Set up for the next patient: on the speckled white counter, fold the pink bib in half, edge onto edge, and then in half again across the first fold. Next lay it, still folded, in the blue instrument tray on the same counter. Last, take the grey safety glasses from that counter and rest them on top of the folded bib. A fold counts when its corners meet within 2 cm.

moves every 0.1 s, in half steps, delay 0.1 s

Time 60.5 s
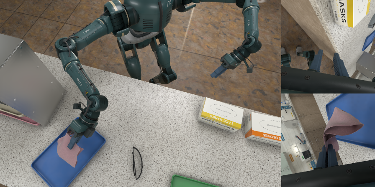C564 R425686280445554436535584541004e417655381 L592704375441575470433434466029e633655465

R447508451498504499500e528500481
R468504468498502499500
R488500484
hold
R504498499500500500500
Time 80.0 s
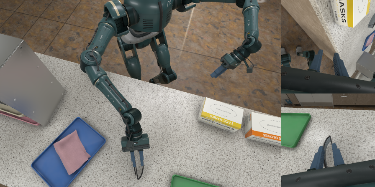C564 R494707267510564424401500487022e443660368 L592704375441575470433434466029e633655465

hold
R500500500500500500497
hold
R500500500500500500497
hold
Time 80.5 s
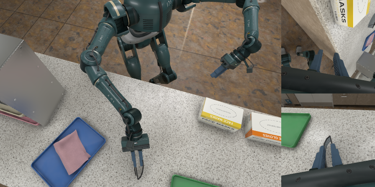C564 R494707267510564424401500487013e443660368 L592704375441575470433434466029e633655465

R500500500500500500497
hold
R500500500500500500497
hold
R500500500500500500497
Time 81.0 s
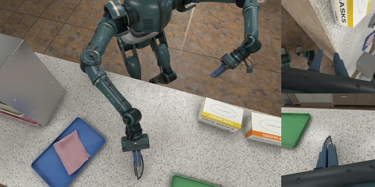C564 R494707267510564424401500487003e443660368 L592704375441575470433434466029e633655465

R500500500500500500540
R500500500500500500540
R500500500500500500540
R500500500500500500540
R500500500500500500540
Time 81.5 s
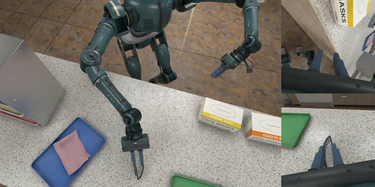C564 R494707267510564424401500487024e443660368 L592704375441575470433434466029e633655465

R500500500500500500536
hold
hold
hold
hold
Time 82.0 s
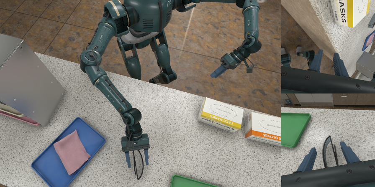C564 R494707267510564424401500487065e443660368 L592704375441575470433434466029e633655465

R502508500500498500500
R506524501500494500500
R507538503500494500500
R505546503500496500500
R504544501
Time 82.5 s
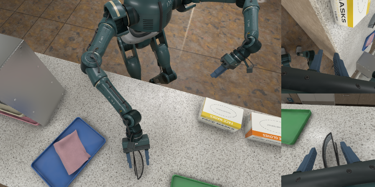C564 R495713267513564424401500483065e443662368 L592704375441575470433434466029e633655465

R502538500
R500526500
hold
hold
hold
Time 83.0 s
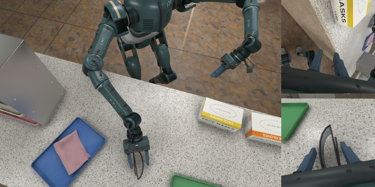C564 R496720267513564424401500483065e444666367 L592704375441575470433434466029e633655465

R500500500500500500495
hold
hold
R500500500500500500495
hold
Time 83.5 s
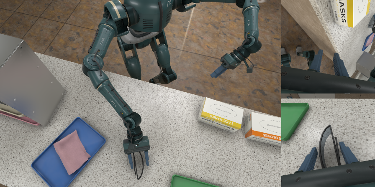C564 R496720267513564424401500483055e444666367 L592704375441575470433434466029e633655465

R500500500500500500495
hold
R500500500500500500495
hold
R500500500500500500495
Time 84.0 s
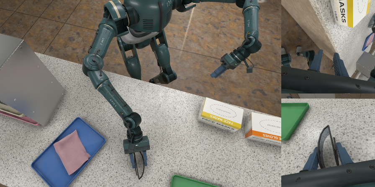C564 R496720267513564424401500483045e444666367 L592704375441575470433434466029e633655465

hold
R500500500500500500495
hold
hold
R500500500500500500505
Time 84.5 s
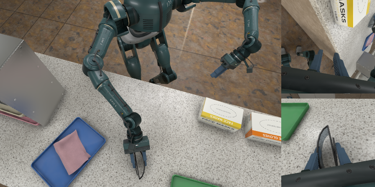C564 R496720267513564424401500483040e444666367 L592704375441575470433434466029e633655465

hold
hold
R500484500
R500464500
R500446500
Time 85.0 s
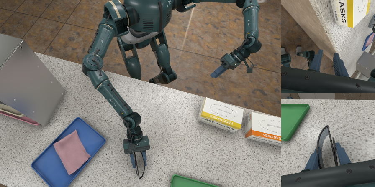C564 R496717267513564424401500483040e444666367 L592704375441575470433434466029e633655465

R494440501
R476442504500504500500e478468511
R459454508500508500500
R466474506
R486492501502504500500
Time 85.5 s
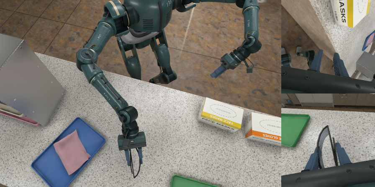C564 R490704269511563423401500486040e440659369 L592704375441575470433434466029e633655465

hold
R502500500500500500500
R498500500
R484500504500504500500
R464500506500508500500
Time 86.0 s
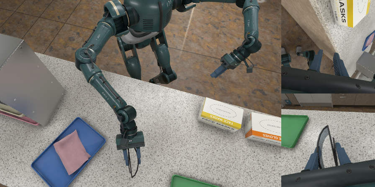C564 R489703269510564424401500487040e438658370 L592703375441575470433434466029e633655465

R437500511500512500500
R413500514500518500500
R401500517500520500500
R399500517500522500500
R401500517500522500500
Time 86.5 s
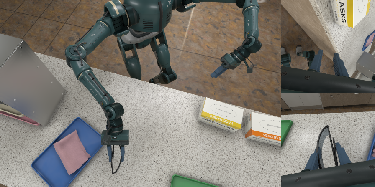C564 R469704272499564423400501502040e427659374 L592703375441575470433434466029e633655465

R399500517500522500500e455500527
R399500517500520502500
R401500517500520500500
R399502517500522500500
R399502517500522500500
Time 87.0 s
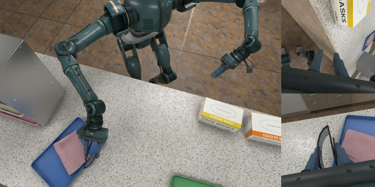C564 R442704277484564425402501521040e414660382 L592704375441575470433434466029e633655465

R399500517500522502500
R401500517500520502500
R410502517500520500500
R419506515500518500500
R445514511500512500500
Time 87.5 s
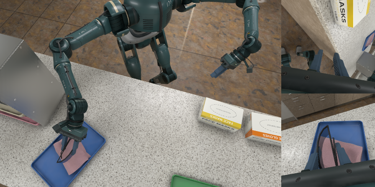C564 R418704281471564429408500538040e406664389 L592704375441575470433434466029e633655465

R471524507500506500500
R490530502
R498530500
R500530500
R500532500
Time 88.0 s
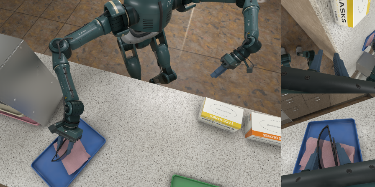C564 R410710282467564431410500543040e404666391 L592704375441575470433434466029e633655465

R500530500
R500524500
R500514500
hold
hold
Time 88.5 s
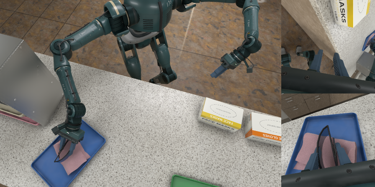C564 R410717282467564431410500543040e404667390 L592704375441575470433434466029e633655465

hold
hold
R502494501
R503490503
R505492505
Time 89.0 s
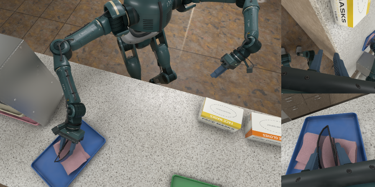C564 R410716282467564431410500543040e404667390 L592704375441575470433434466029e633655465

R505496505
R505498505
R505498505
hold
hold
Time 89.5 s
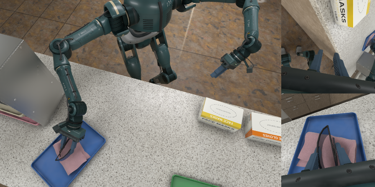C564 R412715284467564431410500543040e404667391 L592704375441575470433434466029e633655465

hold
R502488500
R503476495e504486499
R509478477500494500500
R516488461500490500500
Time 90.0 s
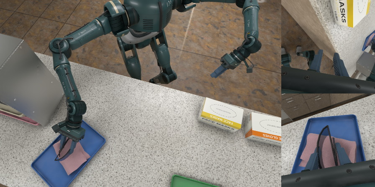C564 R412712283467564430410500543040e404666391 L592704375441575470433434466029e633655465

R517504465500490500500
R513512478500494500500
R508516492
R506518501
R505518505
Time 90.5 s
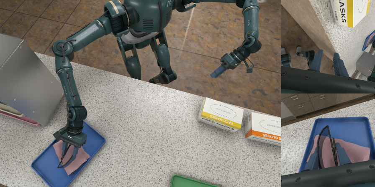C564 R415714276471564429407500537040e409664386 L592703375441575470433434466029e633655465

R504518507
R503512505500498500500
hold
hold
hold
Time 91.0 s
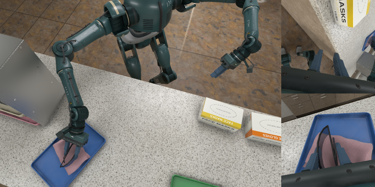C564 R416717277472564429407500537040e408665386 L592703375441575470433434466029e633655465

hold
R500484498
R500468498
R502454500
R508450500
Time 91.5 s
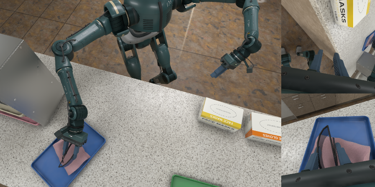C564 R416713277472564429407500537040e408665386 L592704375441575470433434466029e633655465

R534458494500496500500
R561474490500492500500
R583488487500490500500
R591498487500488500500
R593504486500488500500e537488473
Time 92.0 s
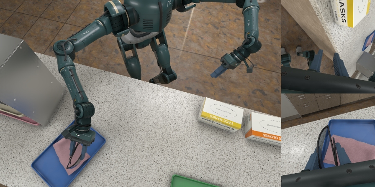C564 R430705275476564427405500531040e411662384 L592704375441575470433434466029e633655465

R596504488500488500500e544482469
R596504488500488500500e545488471
R593502486500486500500e547492471
R589506487500488500500
R584508489500488500500
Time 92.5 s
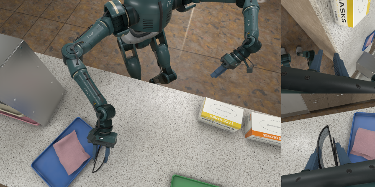C564 R453706272484564425402500521040e423659376 L592703375441575470433434466029e633655465

R560518492500492500500
R534524496
R516532498500498498500
R508532498
R502534500
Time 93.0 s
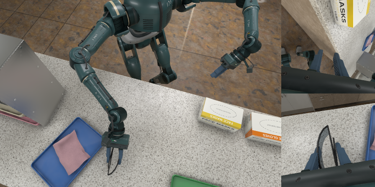C564 R468712270489564424401501515040e431660372 L592704375441575470433434466029e633655465

R500532500
R498532500
R498526500500500502525
R500516502
hold
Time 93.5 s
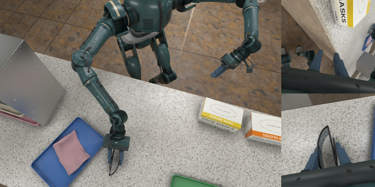C564 R468720270488564424401500515045e432664371 L592704375441575470433434466029e633655465

hold
hold
hold
R500498500
R500486502
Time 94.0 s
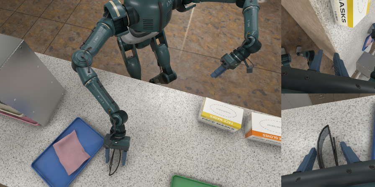C564 R468720270488564424401500515065e432664371 L592704375441575470433434466029e633655465

R501472504
R501456506
R498448509
R489448513501506498500
R477460516503512497500
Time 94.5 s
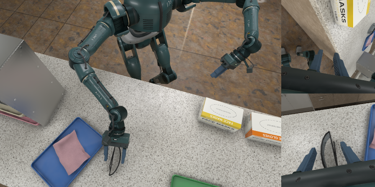C564 R468711272488564424401500515065e430661372 L592704375441575470433434466029e633655465

R456478521507520496500e484484510
R440496524511526495500e484486510
R432504526514530497500e484494510
R430506527514532497500
R433504528511532495500
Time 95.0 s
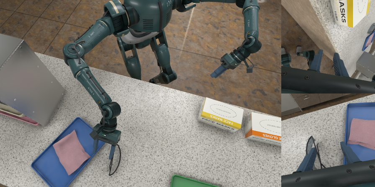C564 R455706278477570433406501534065e425658375 L592703375441575470433434466029e633655465

R435504528511530495500
R448504523510524498500
R464502515508518498500
R481502508
hold
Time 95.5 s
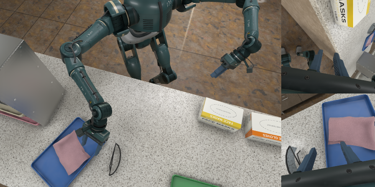C564 R440707284464577447417500556065e422658377 L592704375441575470433434466029e633655465

hold
hold
hold
R492508494502500501489
R485518489502500501475
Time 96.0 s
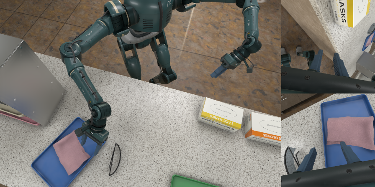C564 R439708284464577448417500556065e421658377 L592704375441575470433434466029e633655465

R480528486503500503500
R476530483505502503472
R476530483505502503500
R478530485505500503488
R486530491
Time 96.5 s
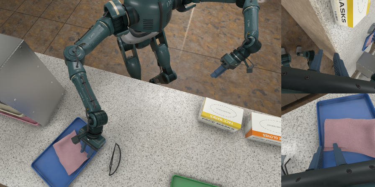C564 R434715280462578451418495557024e425661375 L592704375441575470433434466029e633655465

R492528494
R497526497
R500522500500500500496
R502512500
R502510500500500502495
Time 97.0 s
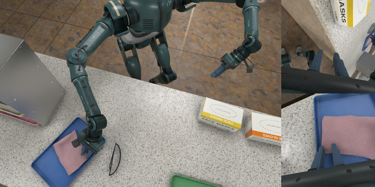C564 R432721279461578451418495557020e426664374 L592703375441575470433434466029e633655465

R503510497
hold
R502510500
hold
hold
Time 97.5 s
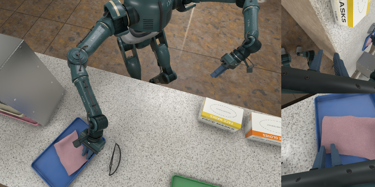C564 R433721278460578451418494557015e427664373 L592703375441575470433434466029e633655465

hold
R500504500
R500498500
R503484503e500486500
R506470507501500498506
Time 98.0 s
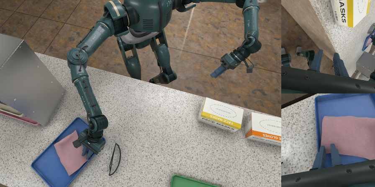C564 R433721278461578452418494557015e427664373 L592704375441575470433434466029e633655465

R508462508500500498500
R511462510498500499514
R517468510498500499500
R519474510498500499519
R519478510495500497500
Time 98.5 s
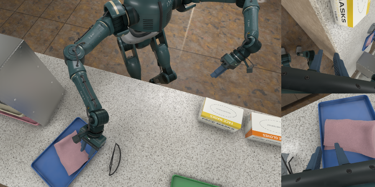C564 R436712280462578451418496557035e425659375 L592703375441575470433434466029e633655465

R518480508495500497516
R518482508497500497500
R518482506497500497500
R509490504
hold
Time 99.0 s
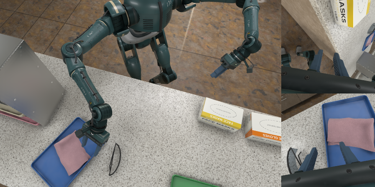C564 R440707283464577448418500557060e423658376 L592704375441575470433434466029e633655465

R500500500
hold
R502500500
R506498499496508493500
R510496498492518485500
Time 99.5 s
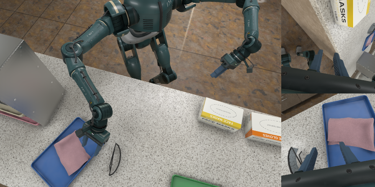C564 R441706283464577448418500557060e423658376 L592703375441575470433434466029e633655465

R515492494488532474500
R521490493483544463503
R525488492479552456500e515492492
R527488492479558454500
R528486489481560453500
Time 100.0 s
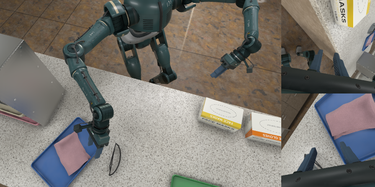C564 R446704281470580449449532580063e426657375 L592704375441575470433434466029e633655465

R529492491483560453500
R527494492483560455500
R527494492485562454500
R529496491485562454500
R529496491485562454500
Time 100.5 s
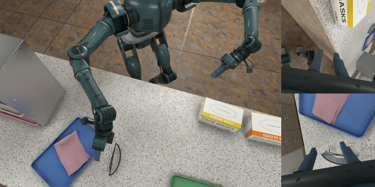C564 R453702279477584451510552585063e431658372 L592703375441575470433434466029e633655465

R527498492488564456500e522498491
R528500489489564455503e525498492
R528500489489564455500e524502490
R527504492492564457500e524504490
R529506491494566456500
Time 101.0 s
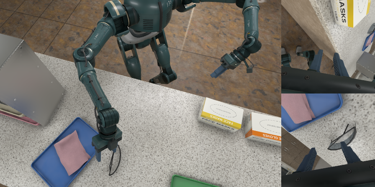C564 R461701276486588454579538548066e437658370 L592704375441575470433434466029e633655465

R529506491494564456500
R527506492495562460500
R521508493498556466500
R519506495498542474500
R512504497498528482500
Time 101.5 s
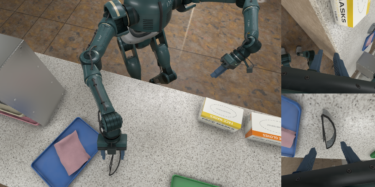C564 R468703275492590457600508500066e444660368 L592703375441575470433434466029e633655465

R506502499500514490500
hold
R500500500500500500500
hold
R500502498
